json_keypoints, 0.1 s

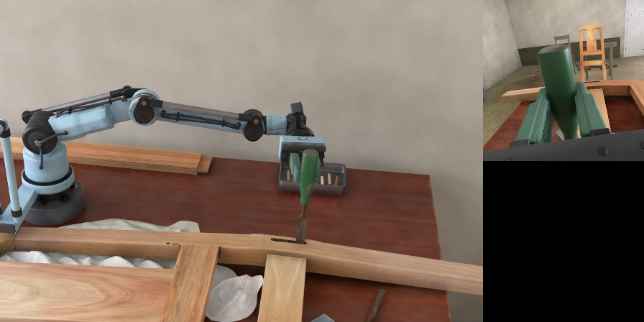R 619 -138 1043, 17 -98 1, -98 -17 5, 30. Camera 628 -1559 1947, -9 85 -53, 99 12 2
{"arm": {"points": [598.3, -20.3, 1041.6, 643.6, -134.2, 1042.1, 594.3, -142.8, 1044.6]}}

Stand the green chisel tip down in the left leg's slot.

{"arm": {"points": [598.3, -20.4, 1038.5, 628.8, -136.9, 1040.7, 609.1, -140.3, 1041.7]}}
